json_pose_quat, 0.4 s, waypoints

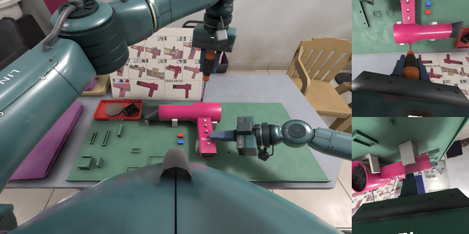R 354 -124 93, 24 86 -46, -96 27 0, 0. L 531 -105 229, 0 0 -100, 29 96 0, 29. Base. Head 0 52. Camera 104 0 509, 62 0 -78, 0 -100 0
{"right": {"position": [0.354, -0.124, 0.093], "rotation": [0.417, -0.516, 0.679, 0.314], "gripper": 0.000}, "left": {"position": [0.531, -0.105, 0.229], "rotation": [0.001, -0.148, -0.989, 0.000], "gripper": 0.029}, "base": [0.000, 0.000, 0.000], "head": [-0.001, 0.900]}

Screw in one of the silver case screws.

{"right": {"position": [0.354, -0.125, 0.090], "rotation": [0.412, -0.517, 0.681, 0.313]}, "left": {"position": [0.529, -0.108, 0.226], "rotation": [0.000, -0.591, -0.807, 0.000], "gripper": 0.000}, "base": [-0.001, 0.000, 0.000]}
